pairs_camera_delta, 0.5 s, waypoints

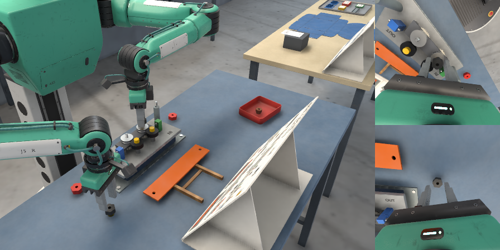R -208 195 869, 1 82 57, -34 54 -77, 36. L -147 -18 1067, 2 82 57, -7 -57 82, 35. Base. Camera 713, -1 -82 -57

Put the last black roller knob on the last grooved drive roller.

R: position x=+0 y=+0 z=+0 | L: position x=+0 y=+0 z=+0 rotation rx=+0.0 ry=-5.6 rz=-3.4 grip=-20 | base forward=+0 left=+0 turn_left=+0.0
